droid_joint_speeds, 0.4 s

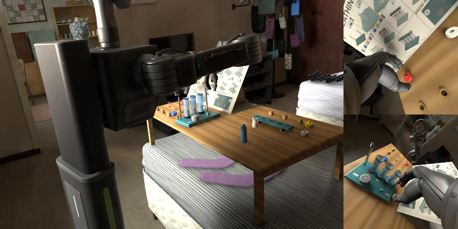R joints 95 18 -99 73 114 -51 -30, 576 39 378, 1 0 -100, 21 98 0, 28, tips 12 19 105, 20 60 105, 5 60 106, -8 34 55, -18 33 49. L joints 96 46 -119 66 92 -34 7, 674 349 297, 3 14 -99, -96 26 1, 47, tips 13 -9 105, 20 -69 105, 5 -69 105, -9 -34 55, -18 -33 49. Torso joints 675. Base. Camera -429 -802 698, 63 71 -31, 72 -68 -10

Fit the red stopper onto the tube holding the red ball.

[0.27, 0.58, -0.38, 0.63, -0.41, 0.34, 0.85, 0.65, 0.000, 0.000, 0.000, 0.000, 0.000, 0.000, 0.000, 0.000, 0.000, 0.000, 0.000, 0.000, 0.000, 0.000, 0.000, -0.18, -0.16, 0.10, -0.38, 0.18, 0.01, -0.27, 0.39, 0.000, 0.000, 0.000, 0.000, 0.000, 0.000, 0.000, -0.002, 0.000, 0.000, 0.000, 0.000, 0.000, 0.000, 0.000, 0.000, 0.000, 0.000, 0.000]
